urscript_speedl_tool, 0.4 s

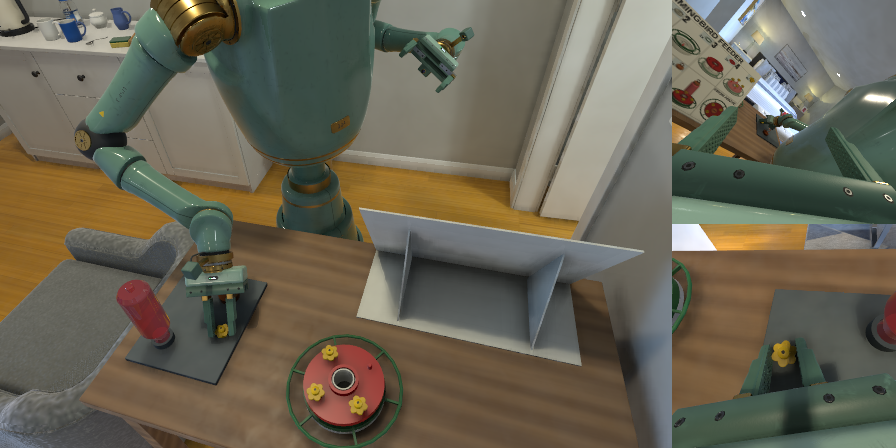R -265 687 434, 4 75 -66, -100 0 -6, 29. L 184 409 954, -48 -8 -87, -70 -57 44, 110. Base. Camera 715, -4 69 72, 100 6 0

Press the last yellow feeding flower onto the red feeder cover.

speedl(in_tool([0.099, -0.007, -0.103, 0.11, 0.00, -0.13]), a=5) # right
rq_move(206) # right
speedl(in_tool([0.000, 0.000, 0.000, 0.00, 0.00, 0.00]), a=5) # left
rq_move(0) # left
set_base([0.000, 0.000, 0.000])
